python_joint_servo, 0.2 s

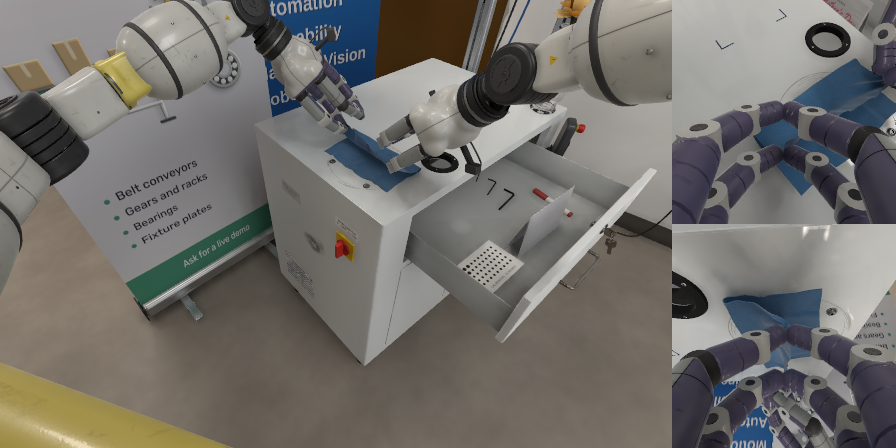R joints 127 6 -141 89 -29 13 75, 860 86 935, 40 54 -74, -80 60 0, 0, tips 30 -8 235, 29 14 236, -29 8 236, -29 -11 235. L joints 82 34 -69 61 -74 72 -137, 974 235 936, 23 -63 -75, -94 -34 -1, 0, tips 29 8 235, 29 -11 236, -29 -13 236, -29 11 236. Torso joints 532. Camera 149 23 1399, 67 20 -71, 29 -96 0
right.servo_j([2.218, 0.099, -2.468, 1.551, -0.506, 0.229, 1.301])
right.gripper.move(0.000)
right.move_thumb(0.030, -0.008, 0.235)
right.move_index(0.029, 0.014, 0.236)
right.move_middle(-0.029, 0.008, 0.236)
right.move_ring(-0.029, -0.011, 0.235)
left.servo_j([1.438, 0.585, -1.202, 1.067, -1.297, 1.251, -2.397])
left.gripper.move(0.000)
left.move_thumb(0.029, 0.008, 0.235)
left.move_index(0.029, -0.011, 0.236)
left.move_middle(-0.029, -0.013, 0.236)
left.move_ring(-0.029, 0.011, 0.236)
torso.move(0.532)

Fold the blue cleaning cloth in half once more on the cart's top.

right.servo_j([2.233, 0.081, -2.478, 1.572, -0.499, 0.210, 1.317])
right.move_thumb(0.030, 0.008, 0.228)
right.move_index(0.029, -0.010, 0.225)
right.move_middle(-0.029, -0.014, 0.225)
right.move_ring(-0.029, 0.011, 0.225)
left.servo_j([1.426, 0.611, -1.193, 1.096, -1.283, 1.260, -2.408])
left.move_thumb(0.029, -0.007, 0.227)
left.move_index(0.029, 0.012, 0.225)
left.move_middle(-0.029, 0.011, 0.225)
left.move_ring(-0.029, -0.014, 0.224)
